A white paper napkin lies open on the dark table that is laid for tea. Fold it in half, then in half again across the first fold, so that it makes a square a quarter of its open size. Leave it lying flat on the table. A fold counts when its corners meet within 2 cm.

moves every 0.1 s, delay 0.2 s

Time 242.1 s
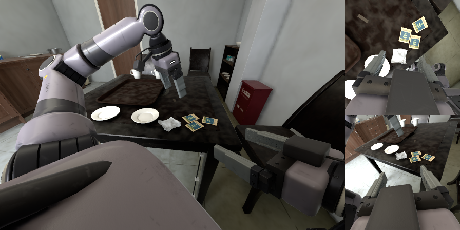C534 R534543297453531582587500550094e605556203 L504538356529594517552500415092e423518338

done
